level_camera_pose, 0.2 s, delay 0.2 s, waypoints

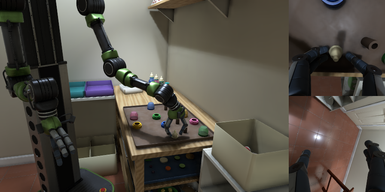R -268 402 553, 46 73 -50, 50 -68 -54, 126, tips 0 -75 146, 12 74 147, -12 74 147. L 166 520 923, 0 100 0, 99 0 17, 42, tips 0 30 145, 12 -29 147, -12 -29 147. Base. Camera 1350, 0 32 95, 100 0 0
R433601388546573450550432446126t500500500i500500500m500500500 L541630481500600500599500517042t500500500i500500500m500500500 B500500500

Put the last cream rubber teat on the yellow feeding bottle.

L541631481500600500598500517037t500496501i500505500m500505500 B500500499
